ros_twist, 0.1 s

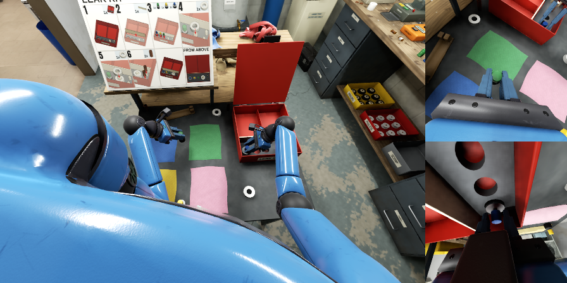R 527 48 64, -21 45 -87, -91 -42 0, 32. L 409 350 145, 53 -37 -77, -57 -82 0, 20. Base. Head 26 60. Camera 90 29 825, 45 22 -87, 44 -90 0

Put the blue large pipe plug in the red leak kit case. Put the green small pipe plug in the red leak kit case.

right_twist: {linear: {x: 0.080, y: -0.086, z: 0.112}, angular: {x: 0.00, y: 0.00, z: 0.00}}
right_gripper: {position: 0.032}
left_twist: {linear: {x: 0.000, y: 0.000, z: 0.000}, angular: {x: 0.00, y: 0.00, z: 0.00}}
left_gripper: {position: 0.000}
cmd_vel: {linear: {x: 0.000, y: 0.000}, angular: {z: 0.00}}
head: {pan: 0.00, tilt: 0.00}
